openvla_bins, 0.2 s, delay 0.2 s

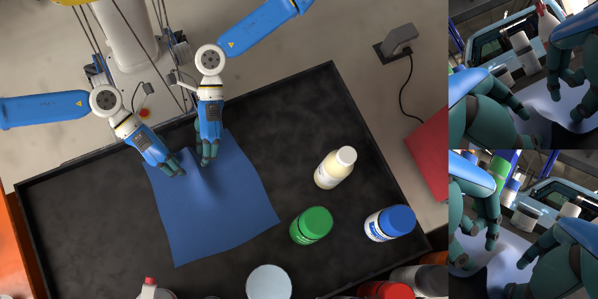R -107 38 1115, 49 44 75, 42 64 -65, 12, tips 15 28 124, 15 67 125, 6 43 75. L -52 15 1121, -20 72 67, -29 -69 66, 12, tips 15 -28 124, 15 -66 125, 6 -43 74. Base. Camera 2013, 1 -28 -96

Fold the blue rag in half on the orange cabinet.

124 125 119 128 128 128 45 128 128 128 128 128 128 128 128 128 131 123 119 128 128 128 39 128 128 128 128 128 128 128 128 128 128 128 128
